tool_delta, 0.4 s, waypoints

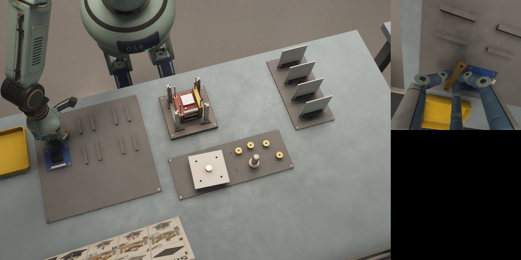R -410 1104 483, 0 100 0, 3 0 -100, 7, tips 0 -17 146, 6 6 145, -7 6 144. Base. Camera 1136, 0 91 41, 100 0 0

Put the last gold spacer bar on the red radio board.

R566488450500498462493t500511495i491492494m508494495 B500500500
